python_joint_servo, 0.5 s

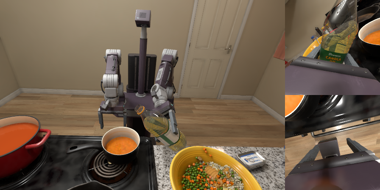R joints -5 16 92 0 72 5, 420 -155 14, 0 0 -100, 0 -100 0, 110. L joints -21 10 120 46 -31 -81, 591 89 119, 96 3 -28, -18 -70 -69, 77. Torso joints 505. Camera 1041 -38 545, -88 4 -47, 2 100 5
right.servo_j([-0.089, 0.279, 1.605, 0.000, 1.258, 0.089])
right.gripper.move(0.110)
left.servo_j([-0.367, 0.183, 2.091, 0.805, -0.543, -1.419])
left.gripper.move(0.077)
torso.move(0.505)

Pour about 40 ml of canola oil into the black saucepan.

right.servo_j([-0.089, 0.277, 1.607, 0.000, 1.257, 0.089])
left.servo_j([-0.315, 0.166, 2.134, 0.610, -0.560, -1.059])
left.gripper.move(0.071)
